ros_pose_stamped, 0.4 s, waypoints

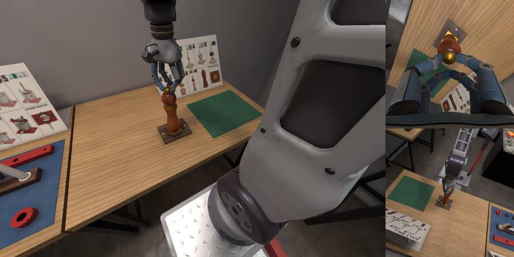R 706 24 232, 0 1 -100, 80 59 0, 19, tips 18 -18 147, 18 18 146, -18 6 142, -18 -6 143. Camera 299 153 483, 57 -31 -76, -48 -88 0
pose: {position: {x: 0.7064, y: 0.0245, z: 0.2322}, orientation: {x: -0.450, y: -0.893, z: -0.002, w: 0.002}}
gripper: {position: 0.0194}
thumb: {thumb_x: 0.0182, thumb_y: -0.0177, thumb_z: 0.1466}
index: {index_x: 0.0184, index_y: 0.0177, index_z: 0.1464}
middle: {middle_x: -0.0184, middle_y: 0.0057, middle_z: 0.1423}
ring: {ring_x: -0.0184, ring_y: -0.0060, ring_z: 0.1426}

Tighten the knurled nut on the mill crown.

pose: {position: {x: 0.7013, y: 0.0221, z: 0.2312}, orientation: {x: -0.588, y: -0.809, z: -0.002, w: -0.002}}
gripper: {position: 0.0056}
thumb: {thumb_x: 0.0184, thumb_y: -0.0028, thumb_z: 0.1406}
index: {index_x: 0.0174, index_y: -0.0024, index_z: 0.1383}
middle: {middle_x: -0.0184, middle_y: -0.0022, middle_z: 0.1384}
ring: {ring_x: -0.0184, ring_y: 0.0018, ring_z: 0.1384}
